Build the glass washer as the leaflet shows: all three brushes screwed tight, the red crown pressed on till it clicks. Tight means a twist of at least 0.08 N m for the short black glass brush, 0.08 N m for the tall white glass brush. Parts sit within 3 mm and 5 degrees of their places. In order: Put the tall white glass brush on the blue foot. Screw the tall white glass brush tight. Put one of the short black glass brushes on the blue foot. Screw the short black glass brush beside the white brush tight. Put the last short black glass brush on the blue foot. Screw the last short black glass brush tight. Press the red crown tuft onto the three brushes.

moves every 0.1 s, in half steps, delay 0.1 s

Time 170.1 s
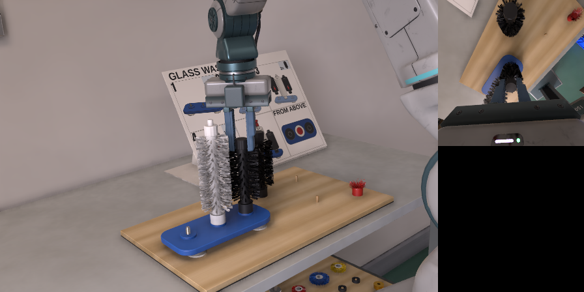C517 R504565462501600498595499469023e529462393

R500498500500544500500
R500500500500492500500
hold
hold
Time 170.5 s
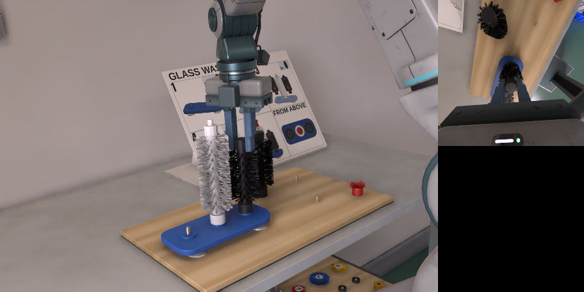C517 R504565462501600498591499459023e529462393

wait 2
R500500500500500500490
R500500500500502500500
hold
R500500500500504500500
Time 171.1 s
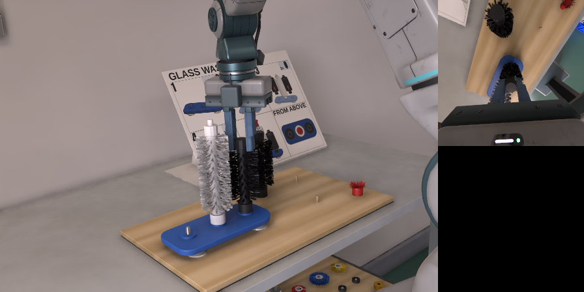C517 R504565462501600498592499460023e529462393

R500500500500504500500
R500500500500504500500
hold
hold
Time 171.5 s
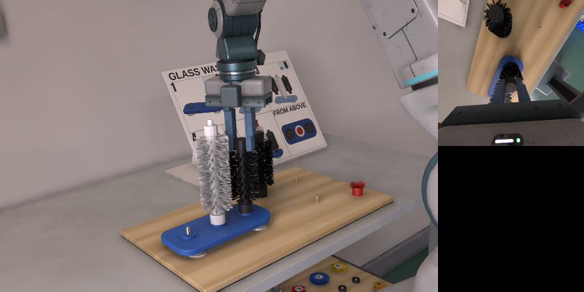C517 R504565462500600498591499458023e529462393

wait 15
R500500500500504500500
R500500500500506500500
R500500500500506500500
R500500500500506500500
